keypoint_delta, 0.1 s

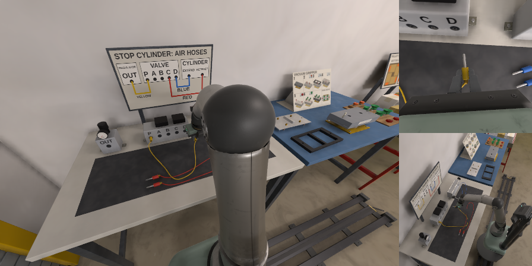R -26 480 549, -15 94 31, 89 0 45, 14. Base. Head -18 39. Camera 1399, 0 63 78, 100 0 0

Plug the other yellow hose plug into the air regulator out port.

R450489479513500505489501492 B500500500 E501500
